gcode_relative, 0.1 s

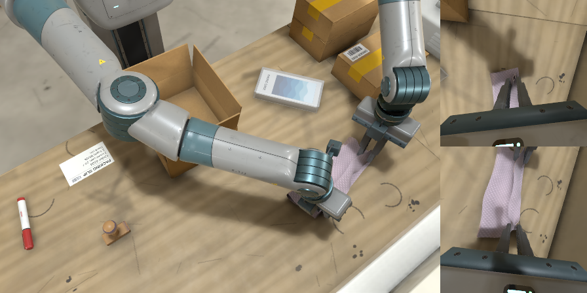R 809 89 26, 16 31 -94, 96 19 22, 16. L 764 280 33, 9 2 -100, 97 23 9, 16. Camera 885 -258 809, -40 27 -88, 57 82 -1

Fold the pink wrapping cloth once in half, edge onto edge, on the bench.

T1 G91 G1 X-1.4 Y-0.6 Z0.1 A0.0 B0.0 C0.0 S7.8
T2 G91 G1 X0.4 Y0.1 Z-0.8 A0.0 B0.0 C0.0 S8.4
